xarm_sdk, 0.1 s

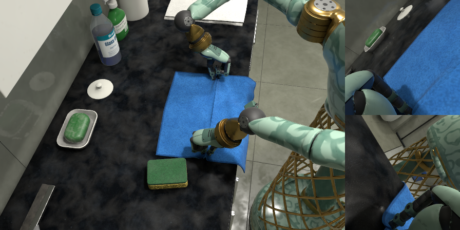R 228 -345 14, 15 15 -98, -72 69 0, 0, tips 13 29 105, 20 41 105, 5 37 60. L 406 -160 14, 0 0 -100, -72 69 0, 0, tips 13 -29 105, 14 -43 106, 5 -37 57. Camera 641 166 724, -26 -53 -81, -85 53 -7
right.set_servo_cartesian([228.1, -344.8, 14.4, -179.9, 12.2, -133.6])
right.set_gripper_position(0)
right.move_thumb(12.8, 29.2, 105.3)
right.move_index(20.0, 40.9, 105.2)
right.move_middle(5.1, 36.6, 59.5)
left.set_servo_cartesian([405.7, -159.5, 13.7, 180.0, -0.1, -133.8])
left.set_gripper_position(0)
left.move_thumb(13.0, -29.1, 104.8)
left.move_index(13.9, -43.2, 105.5)
left.move_middle(5.3, -36.7, 57.5)

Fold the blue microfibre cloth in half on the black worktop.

right.set_servo_cartesian([227.8, -345.9, 11.8, -180.0, 12.0, -133.7])
right.set_gripper_position(4)
right.move_thumb(13.9, 42.1, 101.6)
right.move_index(16.7, 30.6, 100.9)
right.move_middle(5.1, 36.6, 57.4)
left.set_servo_cartesian([406.0, -159.7, 11.3, 179.9, 0.0, -133.8])
left.move_thumb(13.8, -40.6, 101.2)
left.move_index(15.8, -31.1, 100.8)
left.move_middle(5.2, -36.7, 55.8)
